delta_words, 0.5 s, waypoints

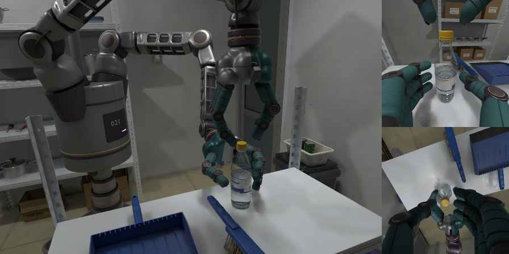R 139 215 635, 0 100 0, -100 0 -4, 50, tips 0 -41 232, 37 37 234, 0 37 234, -37 37 234. L 138 377 662, 20 17 -96, -98 0 -21, 82, tips 0 57 232, 37 -54 235, 0 -54 235, -37 -54 235. Camera 471, -1 29 96, 100 5 0

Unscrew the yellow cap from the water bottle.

R down 19 close 10t500507499i500495499m500495499r500495499 L right 0 close 40t500483498i500514499m500514499r500514499
